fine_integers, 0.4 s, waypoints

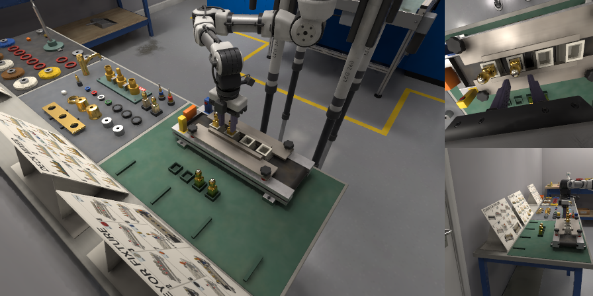R 607 -56 146, 0 0 -100, 1 100 0, 36. Base. Camera 1120 324 715, -54 -42 -73, -61 79 0
60680,-5601,14563,209,31399,-2,3646,0,0,0

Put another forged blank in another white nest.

75379,-4257,12771,223,31394,-25,3646,-8,-8,0
